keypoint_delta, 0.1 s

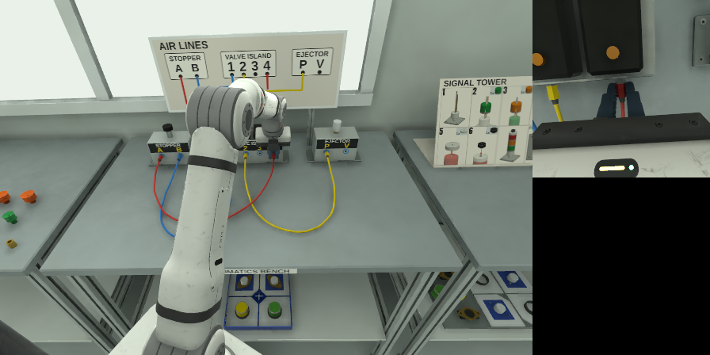R 5 590 831, 0 96 29, 100 0 -1, 13. Base. Camera 648, -2 64 77, 100 4 0

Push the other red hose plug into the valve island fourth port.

R500501506513499504487499504 B500500500
